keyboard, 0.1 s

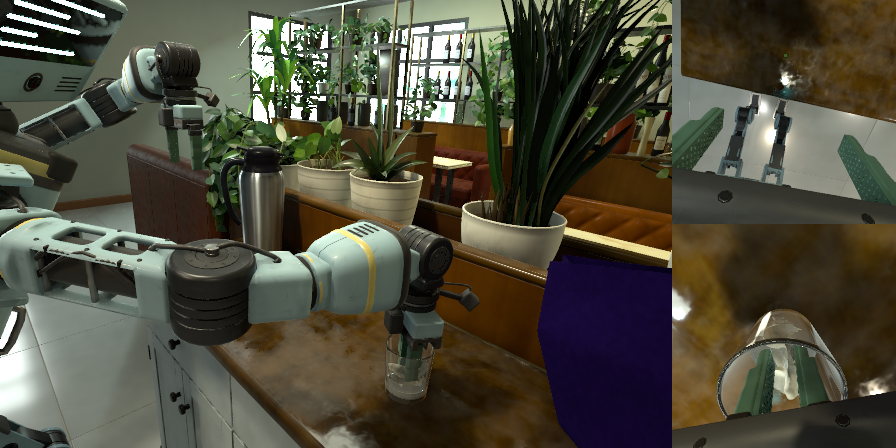R 138 428 562, 0 100 1, 20 1 -98, 20. L -333 152 894, 0 100 0, 68 0 -74, 110. Camera 476, 1 31 95, 100 -4 0

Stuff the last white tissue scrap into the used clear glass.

R> r12
